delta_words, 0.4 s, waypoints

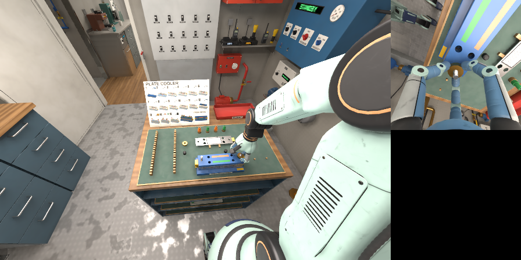R 226 572 334, 0 100 0, -6 0 100, 25, tips 0 -21 146, 18 10 146, -18 10 146. Base. Head -5 49. Camera 680, 0 75 66, 100 0 0

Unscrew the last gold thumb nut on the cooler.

R up 1 ccw 55 close 14t500516492i482488489m519490489 B500500500
